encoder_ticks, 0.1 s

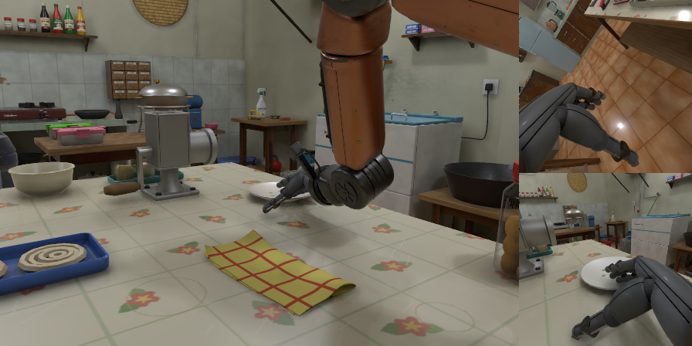R joints 69 41 -37 111 0 -57 87, -20 -764 24, 43 -72 -54, -79 -59 17, 81, tips 13 -11 103, 18 89 104, 3 89 106, -11 90 102. L joints -43 51 -35 81 -11 26 28, 614 -6 152, 0 0 -100, -100 0 0, 81, tips 13 10 103, 18 -89 104, 3 -89 105, -11 -90 102. Torso joints 17. Camera 437 -160 232, -56 -80 -21, -82 57 1
2831,2520,1629,3309,2045,1402,3037,81,13,-11,103,18,89,104,3,89,106,-11,90,102,1556,2624,1654,2965,1926,2346,2367,81,13,10,103,18,-89,104,3,-89,105,-11,-90,102,17

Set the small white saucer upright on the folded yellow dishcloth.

2829,2510,1627,3314,2041,1407,3036,81,13,-2,103,18,82,105,3,83,105,-11,84,102,1557,2624,1654,2966,1926,2346,2367,81,13,10,103,18,-89,104,3,-89,105,-11,-90,102,17
